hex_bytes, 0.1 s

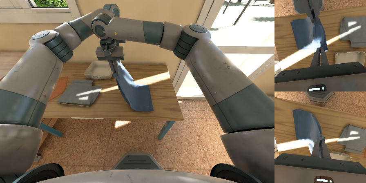R -132 361 462, 0 99 14, -100 0 -1, 8. L -136 350 597, 0 99 -14, -100 0 -1, 5. Base. Head 0 49. Camera 631, 0 76 66, 100 0 0

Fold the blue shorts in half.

7FE7FF790800800800F4A8117FE791800800800FFF800800800800800
